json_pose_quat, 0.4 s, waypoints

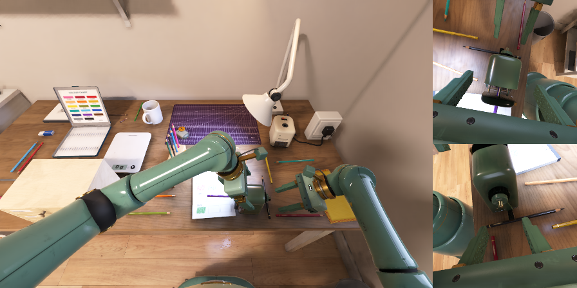R 374 -215 59, 3 71 -70, 100 -4 0, 56. L 376 -96 132, -2 -47 -88, -100 4 0, 100. Base. Head 0 50. Camera 141 0 625, 64 0 -77, 0 -100 0
{"right": {"position": [0.374, -0.215, 0.059], "rotation": [0.267, -0.664, -0.641, -0.277], "gripper": 0.056}, "left": {"position": [0.376, -0.096, 0.132], "rotation": [0.174, 0.672, -0.700, 0.169], "gripper": 0.100}, "base": [0.000, 0.000, 0.000], "head": [0.001, 0.873]}

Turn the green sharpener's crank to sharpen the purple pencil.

{"right": {"position": [0.375, -0.216, 0.059], "rotation": [0.264, -0.666, -0.641, -0.275], "gripper": 0.050}, "left": {"position": [0.375, -0.095, 0.132], "rotation": [0.175, 0.671, -0.700, 0.170]}, "head": [0.005, 0.871]}
